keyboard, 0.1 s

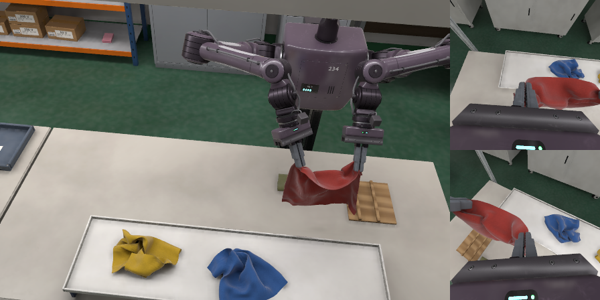R 256 934 854, 31 79 -53, -86 0 -50, 3. L 431 935 840, -6 77 -64, -100 0 9, 3. Base. Camera 2130, 2 72 69, 100 -3 0

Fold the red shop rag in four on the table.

R> z2
